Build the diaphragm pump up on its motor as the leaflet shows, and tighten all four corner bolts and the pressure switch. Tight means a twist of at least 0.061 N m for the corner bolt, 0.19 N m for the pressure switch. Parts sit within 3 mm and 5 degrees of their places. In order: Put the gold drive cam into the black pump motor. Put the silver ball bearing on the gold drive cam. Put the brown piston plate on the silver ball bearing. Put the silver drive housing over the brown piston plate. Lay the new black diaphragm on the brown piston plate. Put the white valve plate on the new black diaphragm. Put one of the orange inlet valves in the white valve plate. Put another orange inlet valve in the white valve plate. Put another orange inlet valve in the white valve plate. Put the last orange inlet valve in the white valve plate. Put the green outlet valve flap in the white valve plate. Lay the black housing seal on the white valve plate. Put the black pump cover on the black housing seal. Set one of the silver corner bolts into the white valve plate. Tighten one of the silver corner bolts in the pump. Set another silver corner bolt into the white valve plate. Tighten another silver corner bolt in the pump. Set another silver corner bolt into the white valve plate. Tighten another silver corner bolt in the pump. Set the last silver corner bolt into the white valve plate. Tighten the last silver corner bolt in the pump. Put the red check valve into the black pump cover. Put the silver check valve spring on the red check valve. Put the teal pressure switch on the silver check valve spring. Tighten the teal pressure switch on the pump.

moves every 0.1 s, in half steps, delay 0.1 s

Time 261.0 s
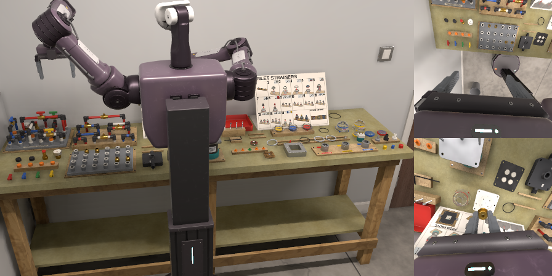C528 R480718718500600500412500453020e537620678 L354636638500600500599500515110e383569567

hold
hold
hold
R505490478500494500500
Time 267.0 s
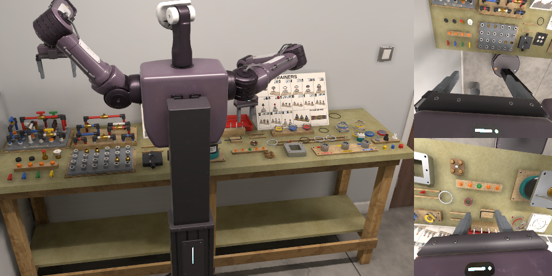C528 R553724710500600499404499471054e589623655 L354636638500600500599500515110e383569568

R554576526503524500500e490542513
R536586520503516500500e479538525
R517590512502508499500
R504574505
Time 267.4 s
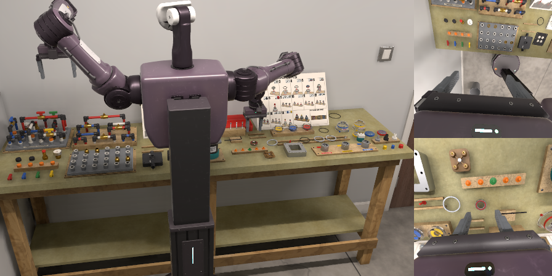C528 R563742716500600500401500485054e585632659 L355635638500600500599500515110e383569568

R500550500
R499524498
hold
hold
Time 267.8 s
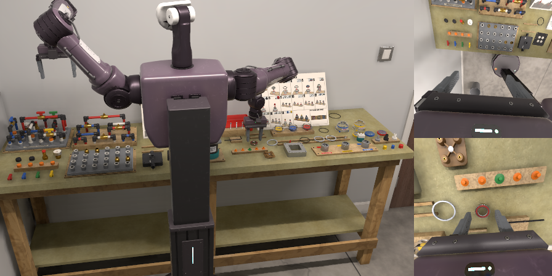C528 R563752716500600500401500485054e583636661 L354636638500600500599500515110e383569567

hold
hold
hold
R499498498
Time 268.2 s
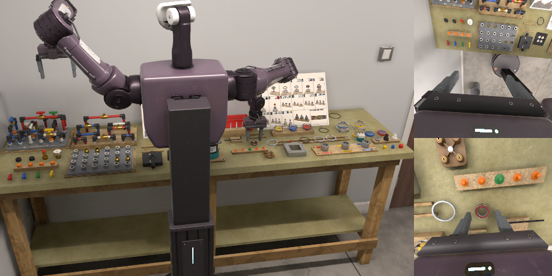C528 R563752716500600500401500485054e583636660 L354636638500600500599500515110e383569568

R498498497
hold
hold
hold
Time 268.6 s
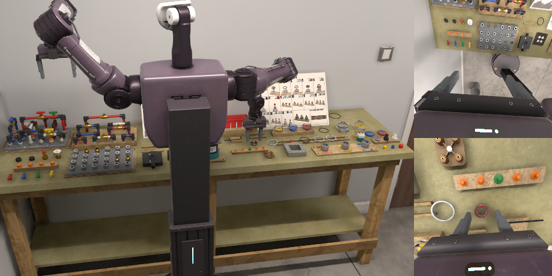C528 R563752716500600500401500485054e583636660 L354636638500600500599500515110e383569568

R502500499
R503504498
R503506495
R503508495
R502510496
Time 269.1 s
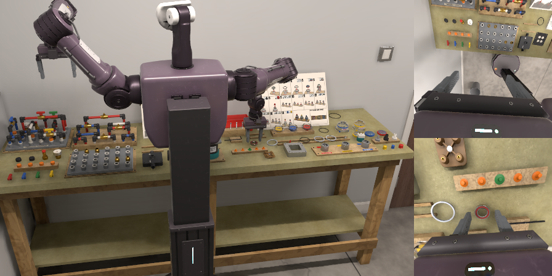C528 R564753716500600500401500485054e583637660 L354636638500600500599500515110e383569568

R500510497
R500508497
R500508497
R502508499
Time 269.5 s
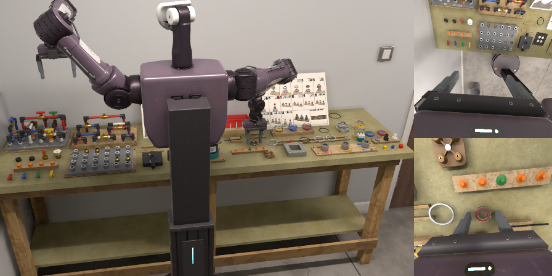C528 R564755716500600500401500485054e582638661 L354636638500600500599500515110e383569568

R502504499
hold
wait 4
R502498496
hold
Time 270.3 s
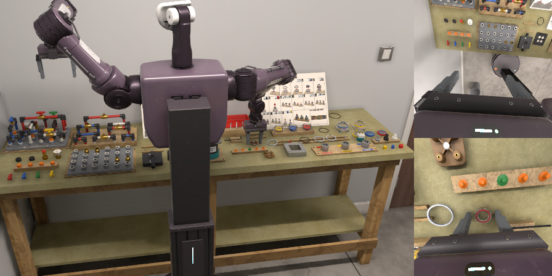C528 R564756716500600500401500485054e582638661 L354636638500600500599500515110e383569568

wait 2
R499498498500500500460
R499498498500500500460
R502500499500500500460
R502500499
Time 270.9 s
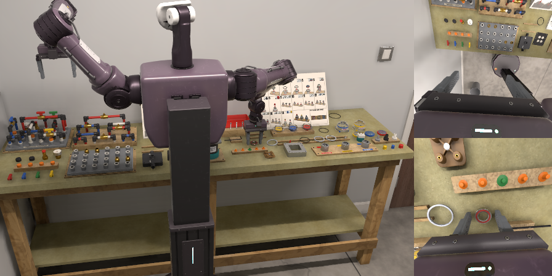C528 R564756716500600500401500485042e582638661 L354636638500600500599500515110e383569568

R500498497500500500460
R500498497500500500490
R500484497501500502490
R500460497501500502490
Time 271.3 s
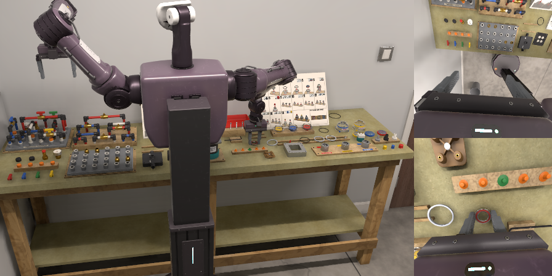C528 R564755716500600500401500485037e583638660 L354636638500600500599500515110e383569568

R498432497500498500500
R492408493500496500500e520454487
R480400488500488500500 Le498498507
R461404477499480498500
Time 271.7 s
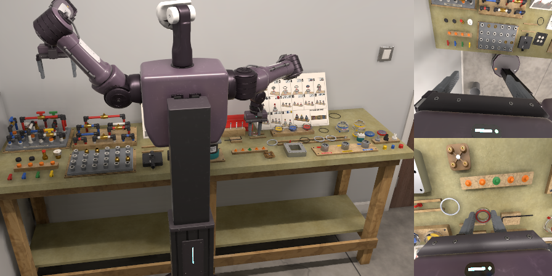C528 R562737715499600501402500481037e588629656 L355636638500600500599500515110e383569567

R444416468497472500500e508464491
R430424463498466501500e499464498 Le499498506
R424434458500462500500e494472502
R423436454499460498500e489474506
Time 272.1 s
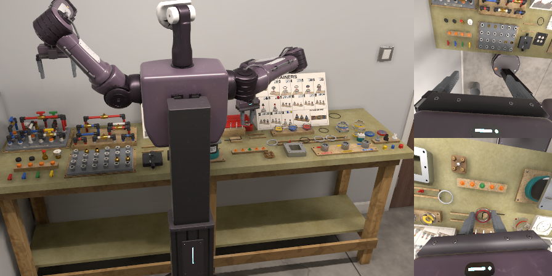C528 R548720707500600501410500457037e590622653 L354636638500600500599500515110e383569568

R420440453500458500500
R416452449498456501500
R411466448498454501500
R406480449500450500500
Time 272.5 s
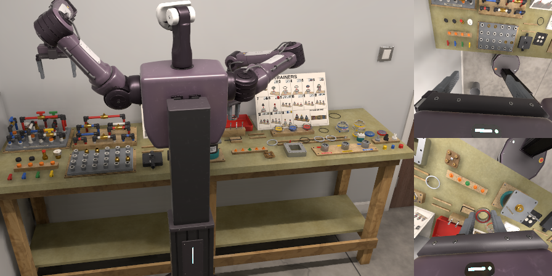C528 R529710697500600500429500430037e586617656 L354636638500600500599500515110e383569568

R406494449500450500500e448482541
R409508449500452500500e442486543
R425528457498462501500e443502540
R452554472498476501500
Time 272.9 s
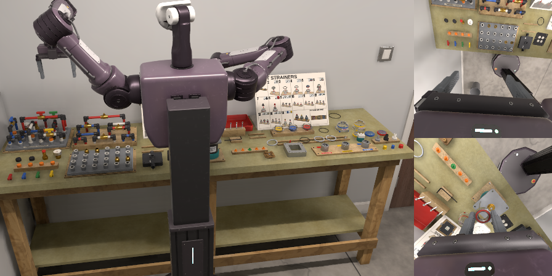C528 R509712687500600500458500409037e574615666 L354636638500600500599500515110e383569568

R477562487501486502500
R495556497
R503536498
R503514498
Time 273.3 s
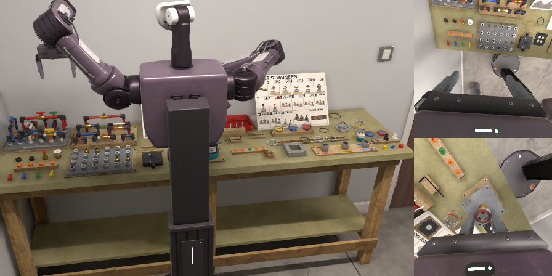C528 R506724685500600500463500407037e570621669 L354636638500600500599500515110e383569568

hold
R502498499
hold
R503502498
